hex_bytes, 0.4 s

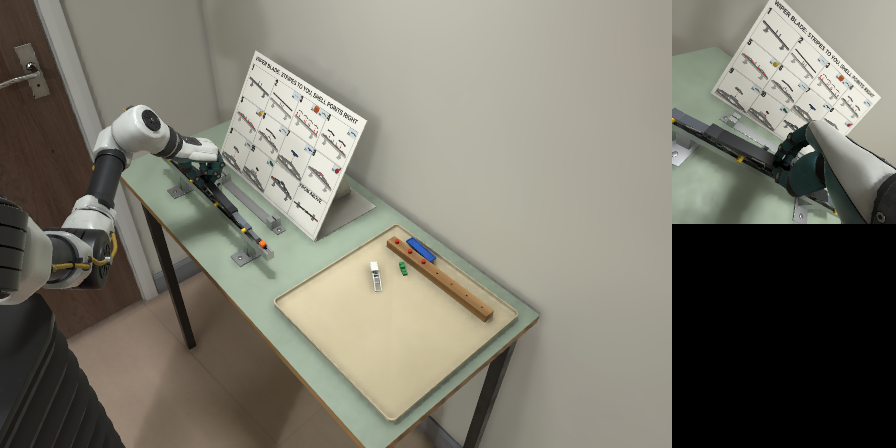R -295 788 994, 4 100 4, 79 -6 60, 7, tips 15 36 123, 23 57 125, 6 58 124, -10 43 56, -21 39 53. Base. Camera 916, 0 68 73, 100 0 0

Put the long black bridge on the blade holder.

7FF83D8198757F17FDFFF7FC7F48048008008008008008008008008007F97F380B800800800
